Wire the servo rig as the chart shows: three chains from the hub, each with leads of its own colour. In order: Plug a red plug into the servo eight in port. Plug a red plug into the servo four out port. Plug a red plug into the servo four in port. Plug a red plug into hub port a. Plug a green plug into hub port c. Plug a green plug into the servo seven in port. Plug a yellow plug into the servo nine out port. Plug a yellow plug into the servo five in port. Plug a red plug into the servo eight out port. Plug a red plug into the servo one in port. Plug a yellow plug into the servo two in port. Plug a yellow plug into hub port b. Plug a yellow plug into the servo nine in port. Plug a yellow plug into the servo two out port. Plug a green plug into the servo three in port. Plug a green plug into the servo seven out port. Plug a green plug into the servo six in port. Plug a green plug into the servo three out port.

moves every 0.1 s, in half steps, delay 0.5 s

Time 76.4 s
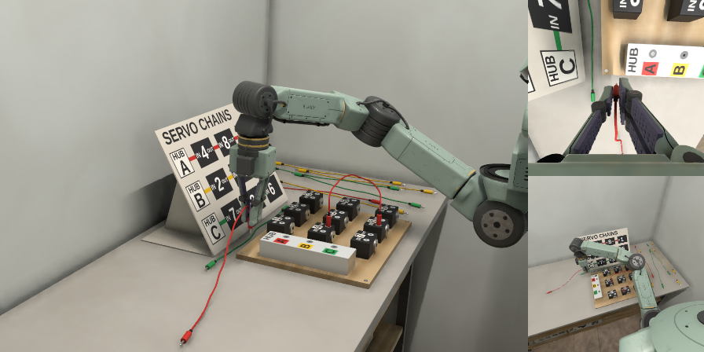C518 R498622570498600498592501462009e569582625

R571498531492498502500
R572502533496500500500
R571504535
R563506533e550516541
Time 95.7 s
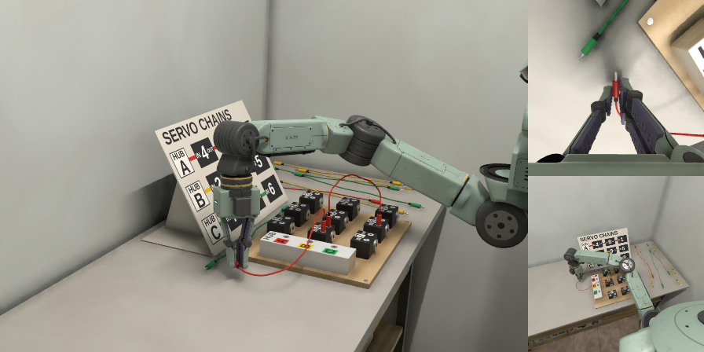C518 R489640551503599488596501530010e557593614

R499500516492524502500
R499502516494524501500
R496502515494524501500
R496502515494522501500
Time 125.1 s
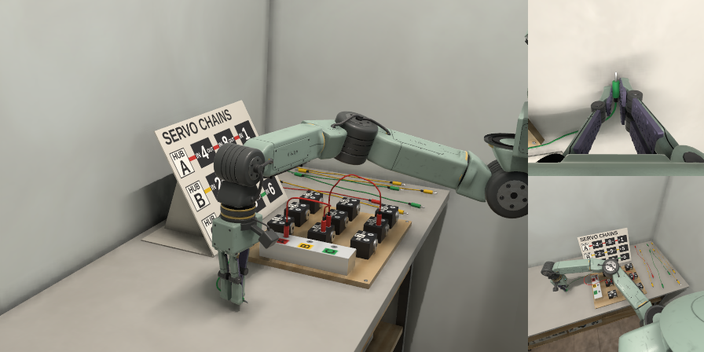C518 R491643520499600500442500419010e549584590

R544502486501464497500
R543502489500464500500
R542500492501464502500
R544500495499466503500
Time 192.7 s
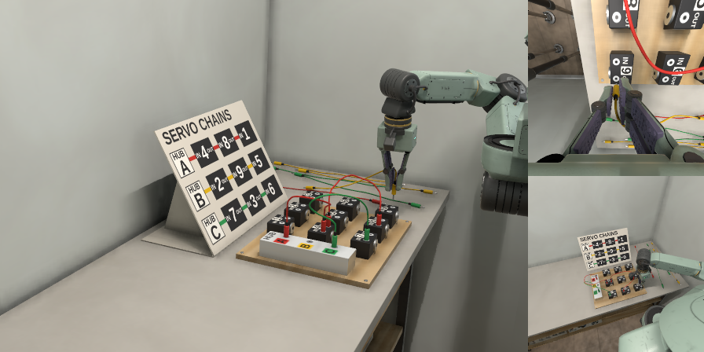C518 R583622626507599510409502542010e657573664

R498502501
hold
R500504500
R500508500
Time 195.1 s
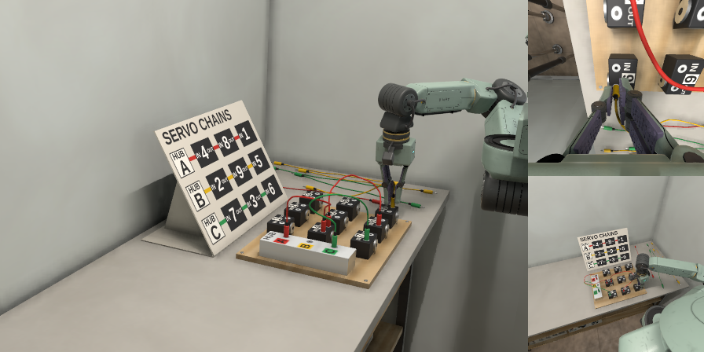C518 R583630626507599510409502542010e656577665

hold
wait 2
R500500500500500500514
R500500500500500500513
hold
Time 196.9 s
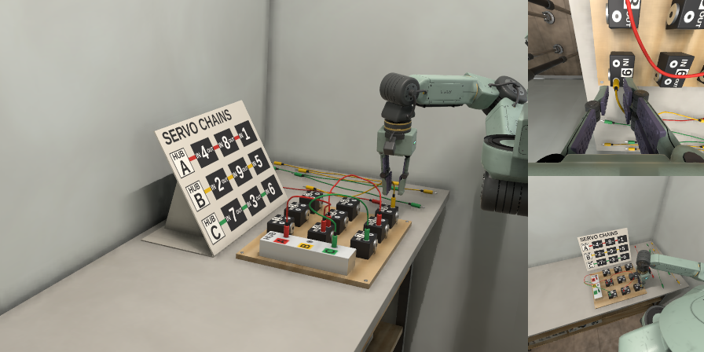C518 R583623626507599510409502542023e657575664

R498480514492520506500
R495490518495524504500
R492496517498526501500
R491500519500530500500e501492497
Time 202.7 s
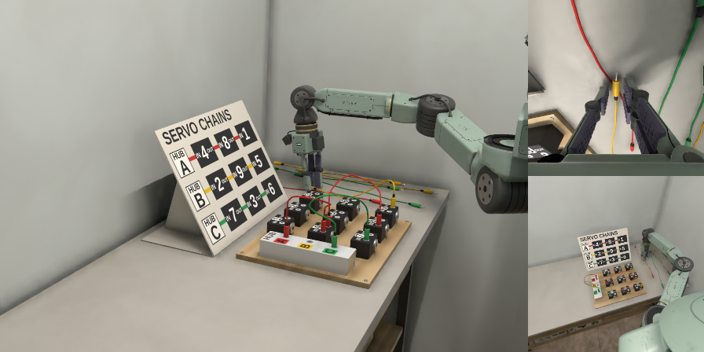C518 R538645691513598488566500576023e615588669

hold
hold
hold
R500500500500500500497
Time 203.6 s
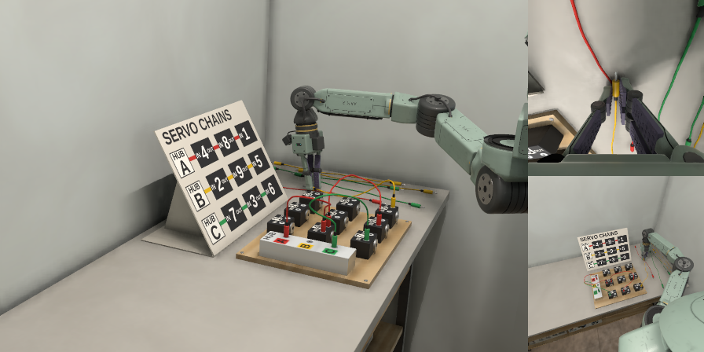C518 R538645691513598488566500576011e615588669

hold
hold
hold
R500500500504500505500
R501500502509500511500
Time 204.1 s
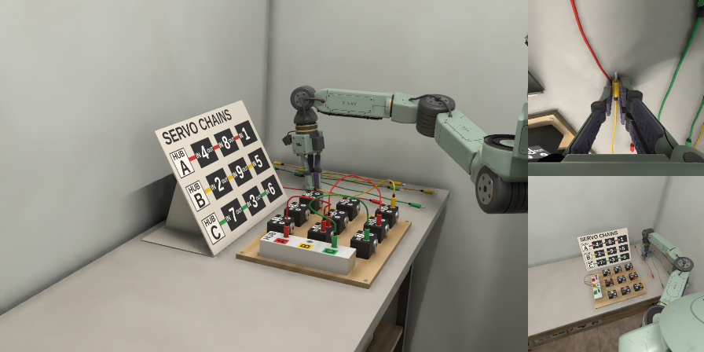C518 R538645691513598488566500576010e615588669

R501498502513500514500
R502500499514500516500
R502502499510500513500
R502500499
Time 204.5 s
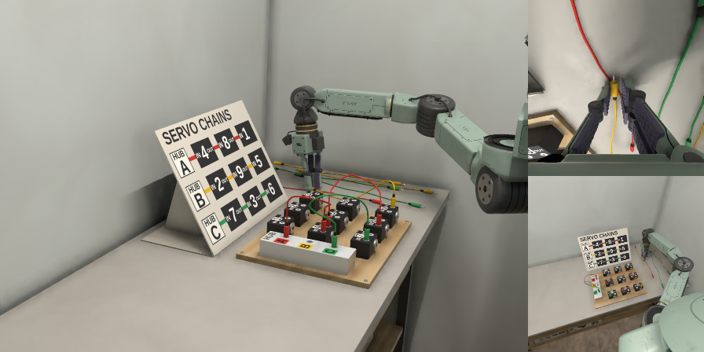C518 R538645691513598489566500576017e615588669

hold
hold
R500500500500500500492
hold
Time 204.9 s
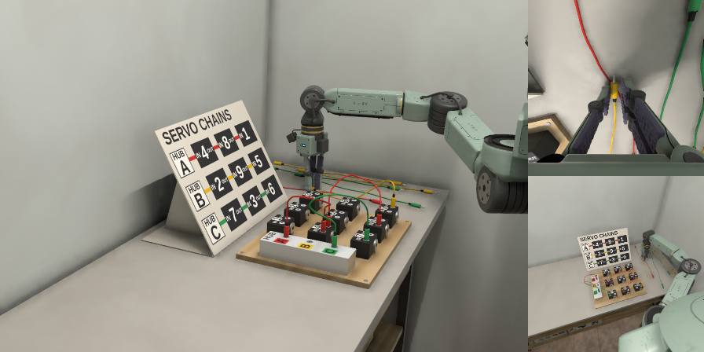C518 R538645692502600499565500576017e625586670

hold
hold
hold
R500500500500500500497
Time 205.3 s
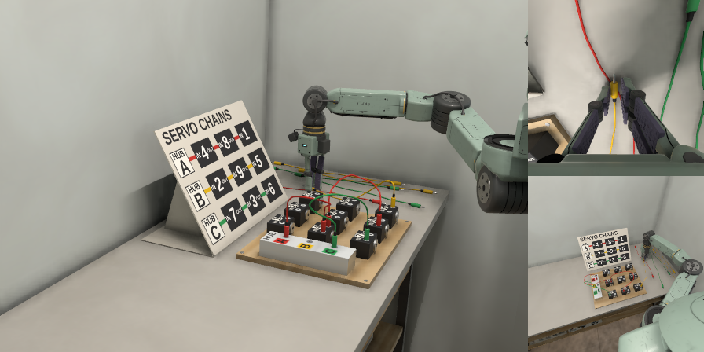C518 R538645691501600499565500576017e625586670

hold
hold
hold
hold
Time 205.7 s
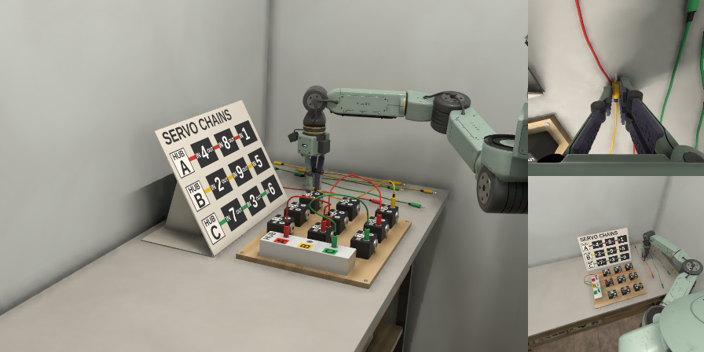C518 R538645691501600499565500576011e625586670

R503486501500498500500
R502472499500496500500
R503470497500494500500
R503480497497492499500
R503486497498488496500
R502492495498482496500
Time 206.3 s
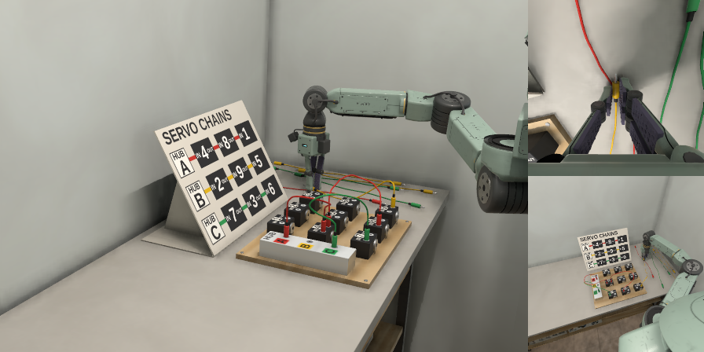C518 R538645691501600499565500576010e625586670

R505494491498478496500
R507494490500476496500
R506494489500474496500
R507496486498474496500
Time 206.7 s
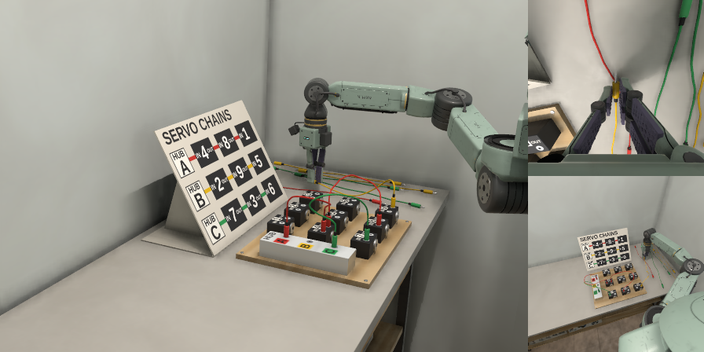C518 R539639691502600499560500580010e625583669

R509496485497472495500
R512494483499470494500
R513494481499470494500
R515496480497468495500
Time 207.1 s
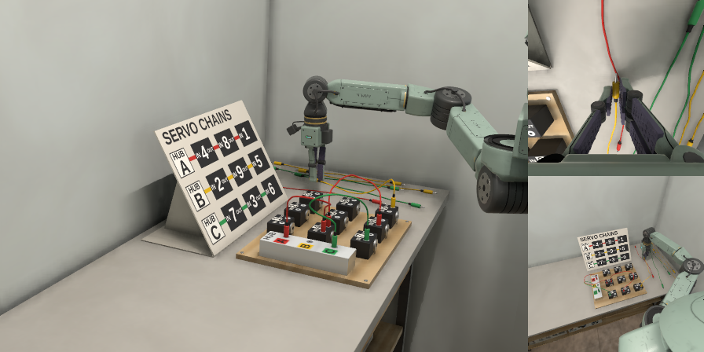C518 R540638689505600499544499590010e625583669

R515496480497466495500
R516496477499466494500
R517498475499464494500
R516498473497462495500
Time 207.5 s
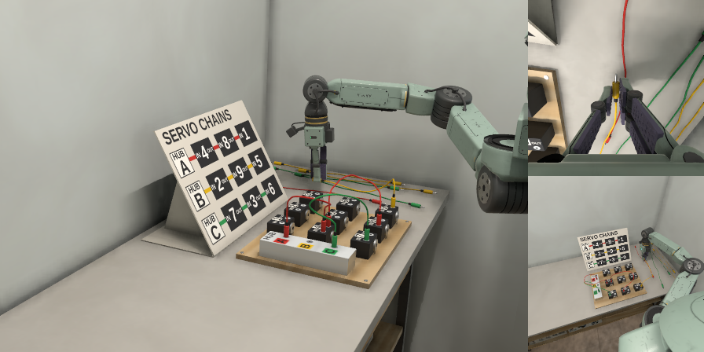C518 R542637685509600499526498597010e625582669

R515498475497464493500
R513498476498464492500
R511500477501464493500
R513502476504464494500
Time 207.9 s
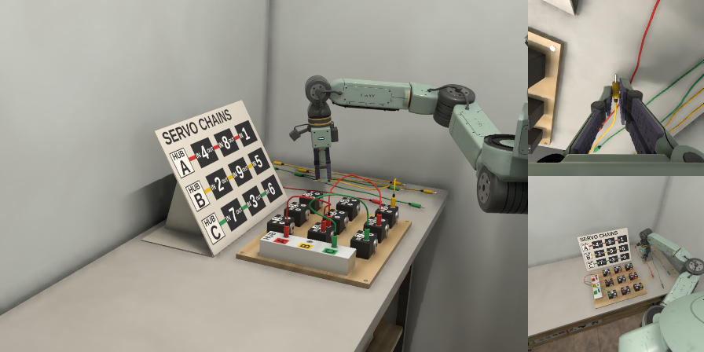C518 R546636680513599502500498600010e627581669

R515502475506464493500
R513502476506464493500
R512504474506466493500
R513506476506468493500
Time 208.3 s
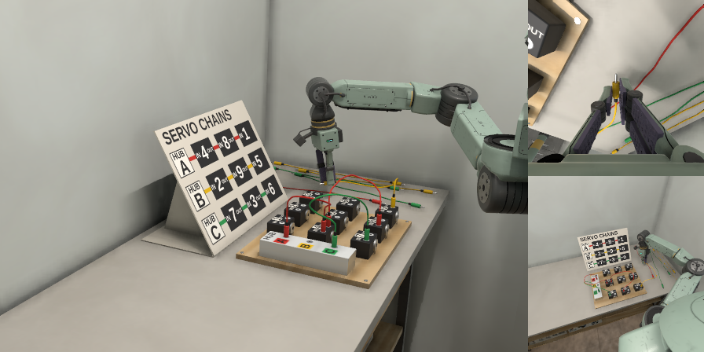C518 R549636675517598505472500596010e628581669

R511506477504470494500
R511506480504470494500
R507506481504472494500
R505508482504472494500e501506502
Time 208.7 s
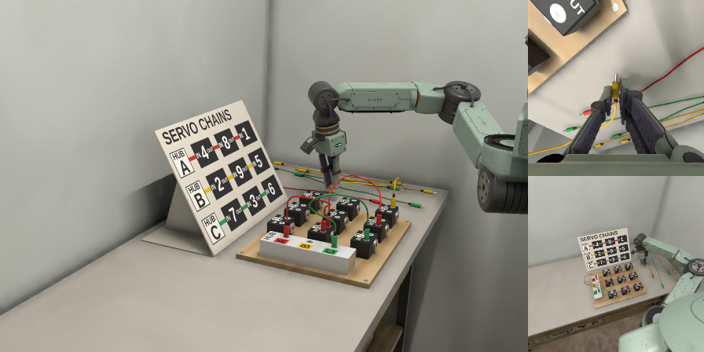C518 R552636670519597514447498585010e630579669

R503508483502474495500
R502506486503478497500
R501506488505478496500
R499508489505478496500
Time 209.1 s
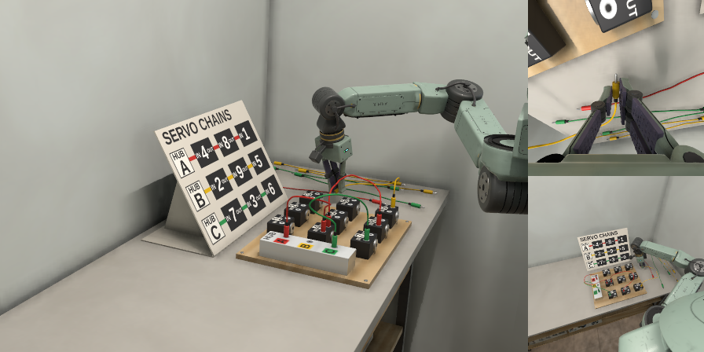C518 R554638665520595523429498570010e631578668

R499510489503480497500
R498510490501482497500
R498516490501488497500
R496520491
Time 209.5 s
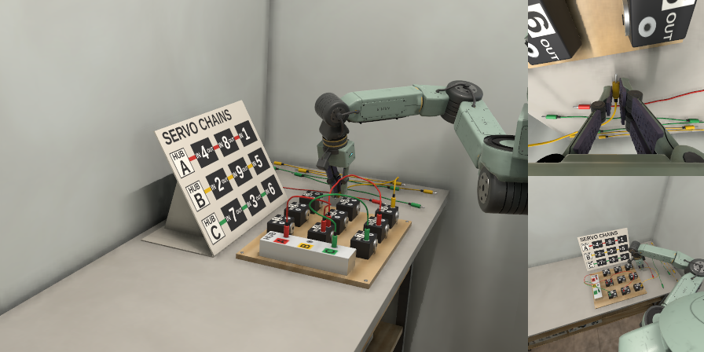C518 R555639662518594529417499556010e631579668

R497514493
hold
R500500500
hold
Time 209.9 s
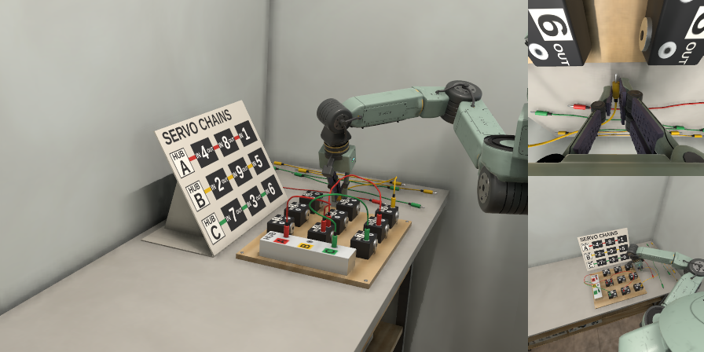C518 R555642659516593534409500542010e630579668

hold
R498502496
R497502493501500502500
R496504491
R496502491
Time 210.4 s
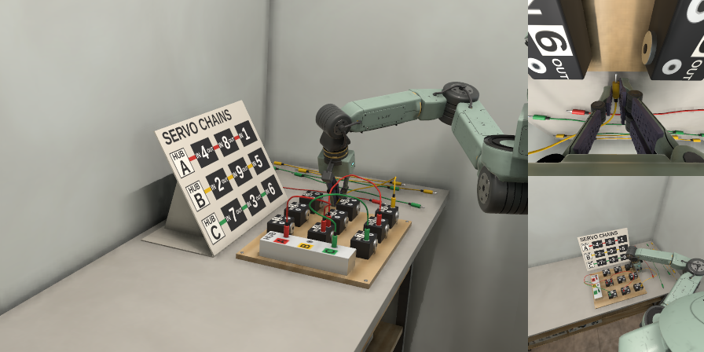C518 R554644658516593534409500542010e629580669

R497500495498500501500
R498498496496500502500
R498496496495500503500
R497494495493498503500
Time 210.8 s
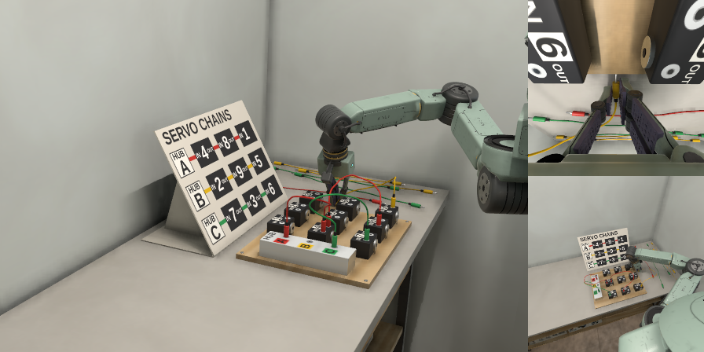C518 R553644657515593534409500542010e628580669

R497492495489498505500
R497490493485500507500
R496488491484500508500
R495490489485498507500
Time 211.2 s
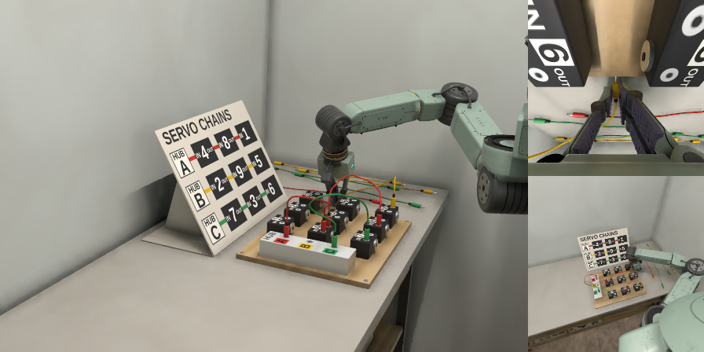C518 R553644657515593533409500543010e628580669

R493490485484498508500
R493490485482500508500
R493492485482500508500
R493494485484500508500
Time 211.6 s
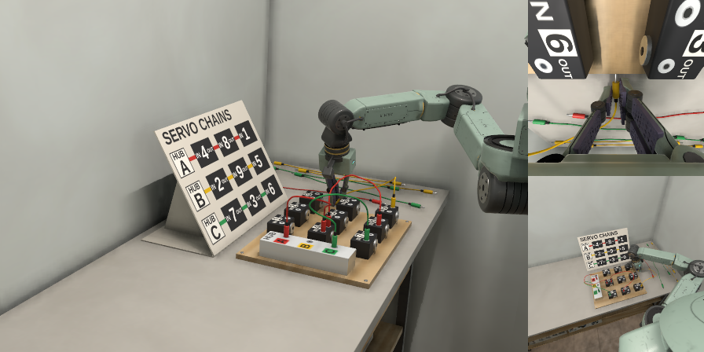C518 R554643657512596526410500543011e631581669

R494494487484500508500
R493496490484500508500
R492498488484500508500
R494500487485498507500
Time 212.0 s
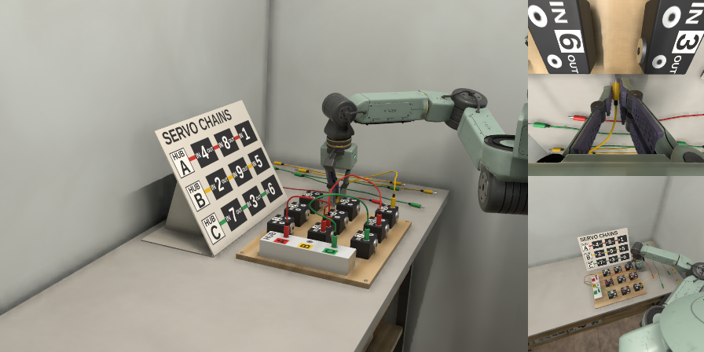C518 R553640655507599515409500542011e636585670

R496500491491498504500
R497500495495500503500
hold
hold
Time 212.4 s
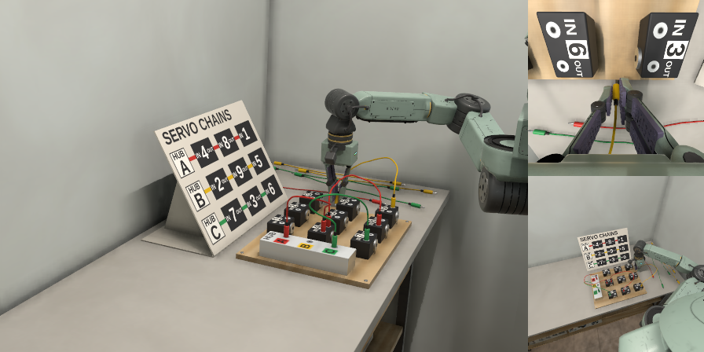C518 R552640654503600506409500542010e637587671

R500498500
R501492502498500501495
R501476502
R501464502
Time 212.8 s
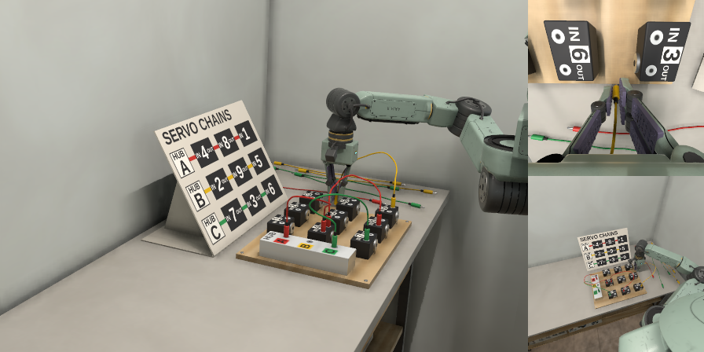C518 R551639653500600501409500542010e639590672

R500460500
R497460495
R490456478
R483456464
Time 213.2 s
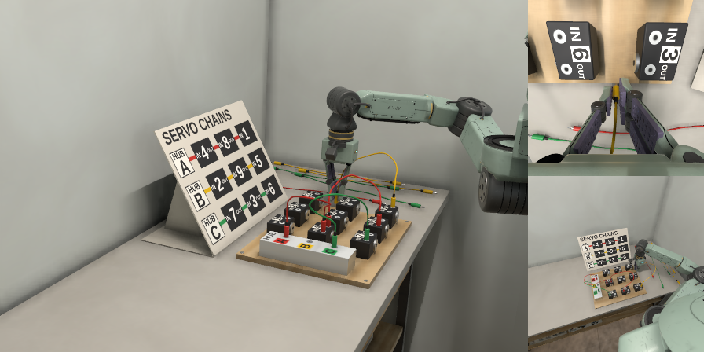C518 R551638653500600500409500542010e639590672

R479468455505500497500
R475480450511500495500
R472490440514500492500
R473494436517500490500
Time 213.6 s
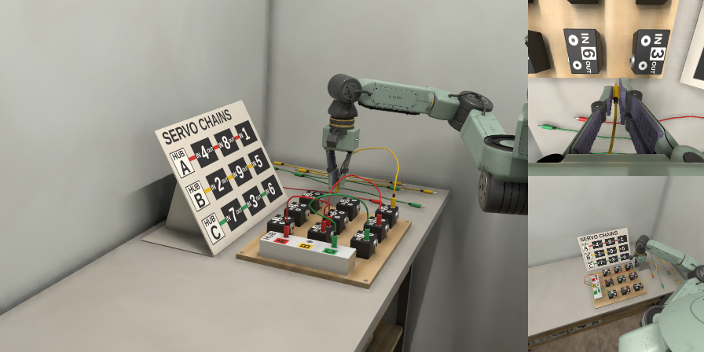C518 R551628651500600500409500542010e638584670

R470496430520500491500
R468496426520500491500
R468496426517500490500
R474496428516500491500
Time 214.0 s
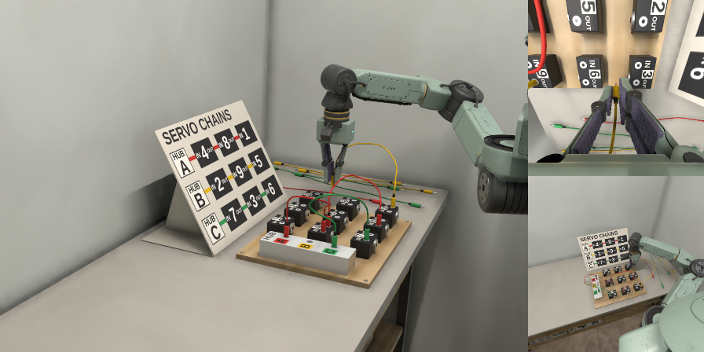C518 R545623640504600507409500542010e627576667

R485496430509500496500
R499494430
R519496445e475514498
R537498461e491526515
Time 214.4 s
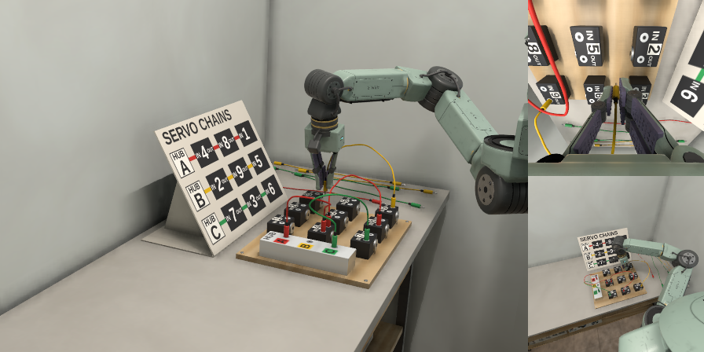C518 R539622624512597521409502542010e608567659

R541502475
R536504481
R519518489
R505532496
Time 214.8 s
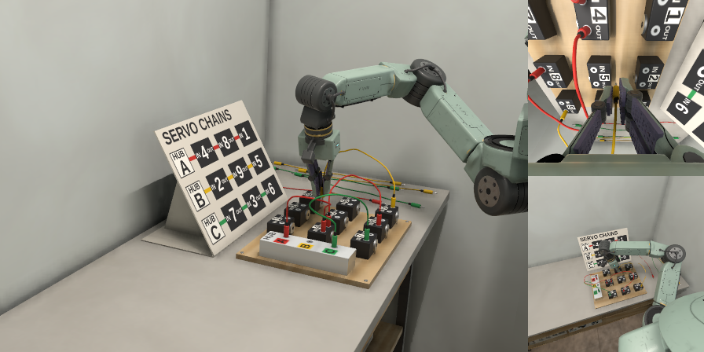C518 R538621611513596526409501542010e600564653

R500526500
hold
hold
hold
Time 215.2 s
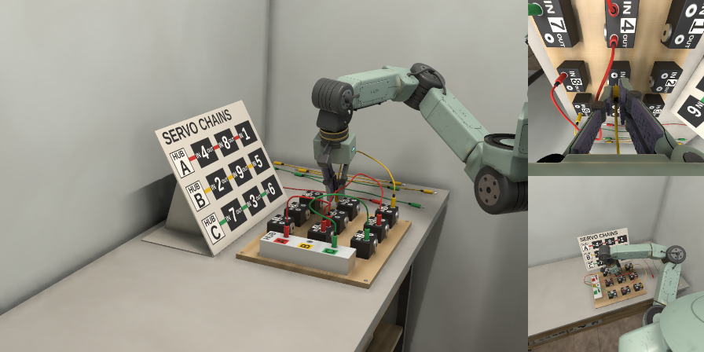C518 R545622606513596525409501542010e600567655

R501502497
R501504497
R500506500
R501506502
